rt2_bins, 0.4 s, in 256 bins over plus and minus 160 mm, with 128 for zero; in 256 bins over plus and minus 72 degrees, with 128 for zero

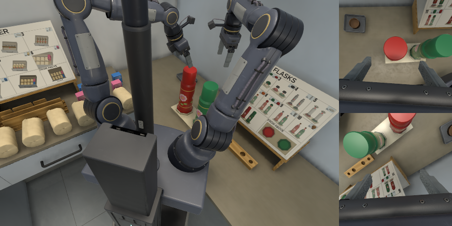R 466 -200 380, 0 1 -100, 94 33 0, 100. L 418 -27 368, 28 -31 -91, -75 -67 0, 100. Base. Camera -345 -141 819, 67 15 -73, 26 -96 4

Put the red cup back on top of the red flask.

0 128 128 128 128 128 128 22 128 127 128 128 128 128 24 128 128 128
